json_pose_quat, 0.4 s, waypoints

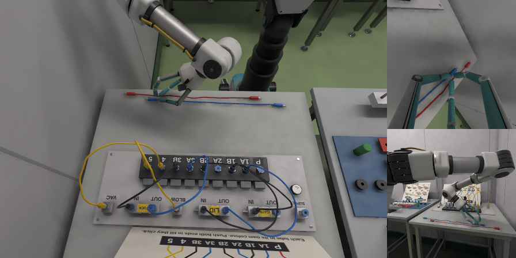R 326 -496 31, -6 -72 -69, -89 -28 36, 12, tips 0 -12 200, 11 6 199, -11 6 199. Base. Camera 762 -381 654, -43 0 -90, 3 100 -1
{"arm": {"position": [0.326, -0.496, 0.031], "rotation": [0.345, 0.779, -0.491, 0.182], "gripper": 0.012, "thumb": [0.000, -0.012, 0.200], "index": [0.011, 0.006, 0.199], "middle": [-0.011, 0.006, 0.199]}, "base": [0.000, 0.000, 0.000]}

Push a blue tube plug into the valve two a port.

{"arm": {"position": [0.326, -0.497, 0.020], "index": [0.011, 0.007, 0.199], "middle": [-0.012, 0.007, 0.200]}}
